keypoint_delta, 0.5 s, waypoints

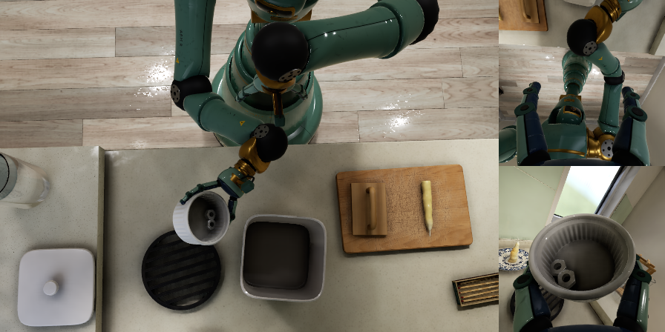R -69 816 49, -65 -4 -76, -63 -53 57, 80, tips 0 -46 97, 0 45 97. L 41 700 224, 0 100 0, -100 0 -3, 83, tips 0 50 96, 0 -49 97. Camera 1125, 1 99 16, 100 -1 0

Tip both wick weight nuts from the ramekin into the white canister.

R567497455506476500540467471t500547496i500435473 L501500500
